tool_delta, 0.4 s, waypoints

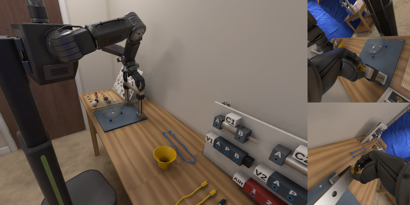R -85 364 956, 0 100 0, 74 0 -67, 17, tips 13 25 104, 20 55 105, 4 53 105, -9 36 47, -18 35 43. L -210 364 1151, 0 100 0, -4 0 100, 17, tips 12 -23 104, 21 -53 105, 5 -54 105, -8 -36 47, -18 -35 43. Base. Camera 590, 1 44 90, 100 -2 0

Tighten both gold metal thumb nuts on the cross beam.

R501501501500500434505t500497500i500503500m500503500r500499500l500500500 L501500501500500434505t500503500i500497500m500498500r500500500l501501501 B500500500
